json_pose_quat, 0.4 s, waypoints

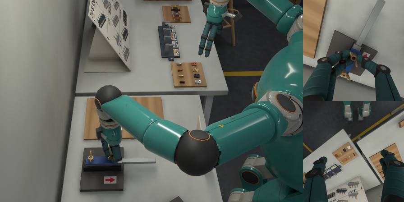R 368 -53 242, 0 0 -100, 0 100 0, 126, tips 0 -75 146, 12 74 147, -12 74 147. L 480 426 74, 0 0 -100, -81 59 0, 10, tips 0 16 145, 12 -14 146, -12 -7 147. Camera 79 996 971, 32 -65 -69, -88 -47 3
{"right": {"position": [0.368, -0.053, 0.242], "rotation": [0.000, 0.001, 1.000, 0.000], "gripper": 0.126, "thumb": [0.000, -0.075, 0.146], "index": [0.012, 0.074, 0.147], "middle": [-0.012, 0.074, 0.147]}, "left": {"position": [0.480, 0.426, 0.074], "rotation": [0.002, -0.451, 0.892, 0.000], "gripper": 0.010, "thumb": [0.000, 0.016, 0.145], "index": [0.012, -0.014, 0.146], "middle": [-0.012, -0.007, 0.147]}}

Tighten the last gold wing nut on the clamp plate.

{"right": {"position": [0.368, -0.054, 0.242]}, "left": {"position": [0.480, 0.426, 0.075], "rotation": [0.002, -0.386, 0.922, 0.001], "gripper": 0.000, "thumb": [0.000, 0.006, 0.141], "index": [0.012, -0.008, 0.143], "middle": [-0.012, -0.001, 0.143]}}
